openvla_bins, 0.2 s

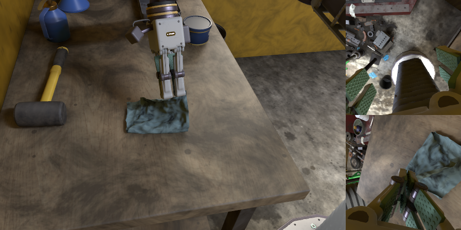R -1 -56 635, 13 95 30, -30 -25 92, 2. L 347 366 174, -4 70 72, -83 -43 37, 112. Camera 1415, 4 -70 -72

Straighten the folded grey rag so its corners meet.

125 127 136 121 129 126 1 128 128 128 128 128 128 255
